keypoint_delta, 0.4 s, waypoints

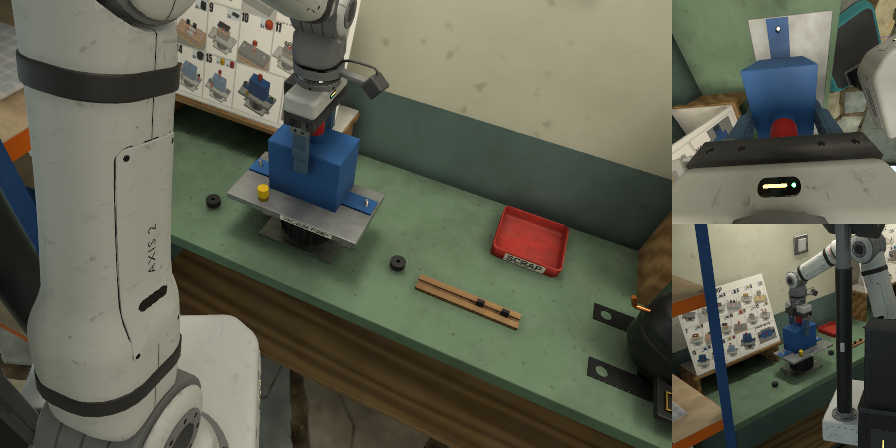R 1 471 602, -1 100 0, -42 0 -91, 74. Base. Camera 648, 5 72 69, 100 -8 0

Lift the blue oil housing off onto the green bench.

R501486500496499491504500509 B500500500
